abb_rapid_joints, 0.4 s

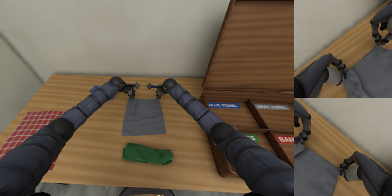R joints 44 13 -47 69 23 -64 38, 656 -81 49, -7 8 -99, 100 5 -6, 0, tips 15 44 124, 24 52 126, 6 51 125, -10 41 59, -21 41 54. L joints 48 19 -53 67 38 -59 29, 657 100 51, -10 -12 -99, -98 17 8, 0, tips 16 -41 123, 24 -54 125, 6 -54 124, -10 -43 56, -22 -41 51. Torso joints 764. Base. Head 0 50. Camera 127 -1 671, 64 0 -77, 0 -100 0
T_ROB_R: MoveAbsJ [44.2,13.2,-47.2,68.6,22.9,-64.2,37.7], vmax, fine, tool0;
T_ROB_R: g_MoveTo 0.0;
T_ROB_R: Set_thumb [15.3,43.9,123.8];
T_ROB_R: Set_index [23.9,51.7,125.7];
T_ROB_R: Set_middle [6.3,51.3,124.8];
T_ROB_R: Set_ring [-10.3,41.3,59.3];
T_ROB_R: Set_little [-21.3,40.7,54.0];
T_ROB_L: MoveAbsJ [47.8,19.4,-52.5,67.5,38.0,-58.5,29.4], vmax, fine, tool0;
T_ROB_L: g_MoveTo 0.0;
T_ROB_L: Set_thumb [16.2,-41.5,122.8];
T_ROB_L: Set_index [23.9,-54.3,124.9];
T_ROB_L: Set_middle [6.5,-53.9,124.2];
T_ROB_L: Set_ring [-10.1,-42.9,56.0];
T_ROB_L: Set_little [-22.2,-41.3,51.1];
Set_torso [764.4];
Set_base [0.0,0.0,0.0];
Set_head [0.0,50.0];

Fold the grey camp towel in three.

T_ROB_R: MoveAbsJ [45.5,9.7,-48.7,63.1,21.4,-60.4,36.0], vmax, fine, tool0;
T_ROB_R: g_MoveTo 29.9;
T_ROB_R: Set_thumb [15.3,24.2,124.5];
T_ROB_R: Set_index [23.9,69.1,125.0];
T_ROB_R: Set_middle [6.3,69.7,125.0];
T_ROB_R: Set_ring [-10.2,40.6,64.3];
T_ROB_R: Set_little [-21.2,39.9,58.6];
T_ROB_L: MoveAbsJ [46.1,21.2,-49.9,66.8,44.1,-54.8,25.5], vmax, fine, tool0;
T_ROB_L: Set_thumb [15.9,-49.7,119.7];
T_ROB_L: Set_index [22.0,-50.2,123.7];
T_ROB_L: Set_middle [6.0,-50.5,122.8];
T_ROB_L: Set_ring [-10.1,-43.0,55.7];
T_ROB_L: Set_little [-21.9,-41.3,51.2];
Set_base [-0.1,0.0,0.0];
Set_head [0.0,50.1];
